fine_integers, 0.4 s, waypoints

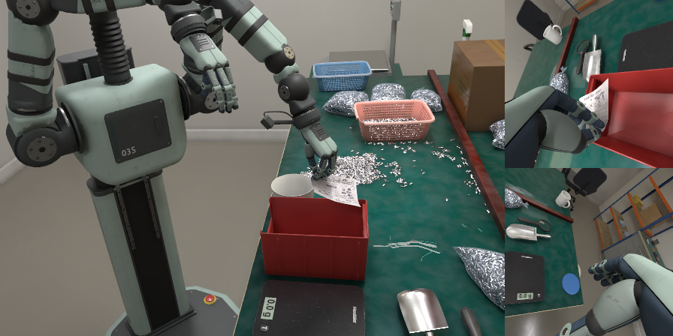R 400 74 1202, 0 0 -100, 100 0 0, 81, tips 13 -10 103, 18 89 104, 3 90 105, -11 90 102. L 417 293 961, -13 -2 -99, -98 -14 13, 0, tips 10 -38 102, 18 -43 105, 3 -46 105, -11 -40 102. Camera 1104 -302 1487, -74 46 -48, 56 82 -8
39964,7411,120183,22212,22215,-46,8060,1251,-1033,10330,1776,8897,10428,329,8961,10529,-1056,8988,10218,41740,29276,96083,22978,-19865,-1361,0,1049,-3830,10241,1837,-4293,10523,297,-4629,10456,-1077,-3954,10226

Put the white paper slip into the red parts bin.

39966,7443,120191,22211,22216,-22,8060,1251,-1032,10330,1776,8897,10428,329,8961,10529,-1056,8988,10219,42269,26009,91900,22887,-19894,-1350,0,1472,-4889,9721,1680,-3309,10089,336,-4327,10330,-1075,-3940,10221
